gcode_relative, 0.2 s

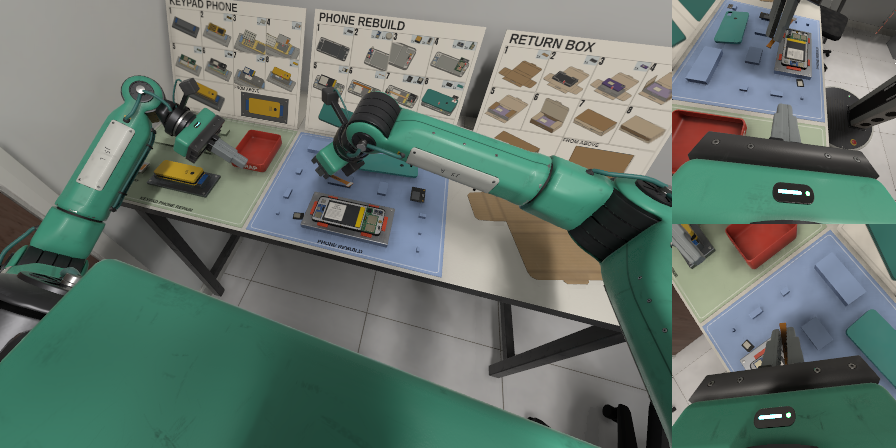R 553 213 91, 22 52 -82, 92 -39 1, 9. L 502 394 98, 6 -82 -57, -100 -8 0, 0. Base. Camera 123 28 533, 54 20 -81, 34 -94 0

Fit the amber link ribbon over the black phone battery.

T1 G91 G1 X-15.3 Y-15.2 Z-3.1 A1.5 B-0.8 C7.7 S9.0
T2 G91 G1 X0.0 Y0.0 Z0.0 A0.0 B0.0 C0.0 S0.5
